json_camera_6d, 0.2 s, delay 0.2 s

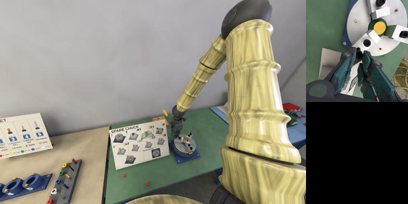R 172 253 799, 2 84 54, 24 52 -82, 15. Base. Camera 834, 0 -82 -57
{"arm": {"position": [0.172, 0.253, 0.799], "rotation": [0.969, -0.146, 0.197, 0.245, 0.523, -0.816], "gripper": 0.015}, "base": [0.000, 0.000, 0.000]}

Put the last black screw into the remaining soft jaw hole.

{"arm": {"position": [0.173, 0.262, 0.805], "rotation": [0.969, -0.146, 0.197, 0.245, 0.524, -0.816], "gripper": 0.000}, "base": [0.000, 0.000, 0.000]}
